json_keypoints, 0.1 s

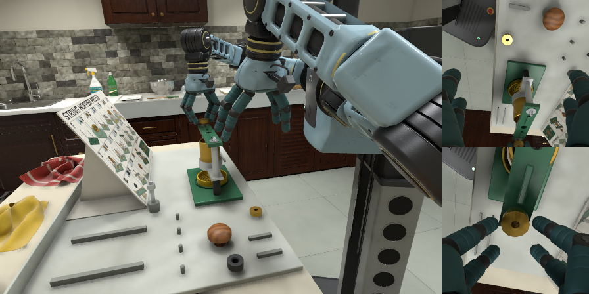R 437 2 197, 0 0 -100, 79 62 0, 35, tips 18 -25 131, 19 26 131, -19 25 131, -19 -26 131. L 262 259 242, 14 -21 -97, 85 53 1, 112, tips 18 66 131, 19 -66 131, -19 -67 131, -19 66 131. Base. Camera 229 754 377, 19 -92 -34, -98 -18 -4
{"right": {"points": [437.4, 2.6, 317.2, 415.6, -14.9, 197.3, 459.1, 19.0, 197.1], "thumb": [18.2, -25.5, 130.6], "index": [18.6, 25.8, 131.1], "middle": [-18.6, 25.3, 131.3], "ring": [-18.6, -26.3, 130.8]}, "left": {"points": [245.0, 283.3, 358.3, 317.6, 293.2, 242.7, 205.5, 224.0, 241.4], "thumb": [18.2, 66.1, 131.5], "index": [18.6, -65.9, 131.1], "middle": [-18.6, -66.5, 131.1], "ring": [-18.6, 66.3, 131.1]}, "base": [0.0, 0.0, 0.000]}

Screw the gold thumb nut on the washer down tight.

{"right": {"points": [437.3, 2.5, 317.2, 418.7, -12.6, 197.2, 456.0, 16.5, 197.1], "thumb": [18.2, -21.5, 130.6], "index": [18.6, 20.9, 131.1], "middle": [-18.6, 19.2, 131.3], "ring": [-18.6, -22.3, 130.8]}, "left": {"points": [245.0, 283.4, 358.3, 317.6, 293.3, 242.7, 205.6, 224.1, 241.4], "index": [18.6, -65.8, 131.2], "middle": [-18.6, -66.4, 131.2], "ring": [-18.6, 66.2, 131.2]}}
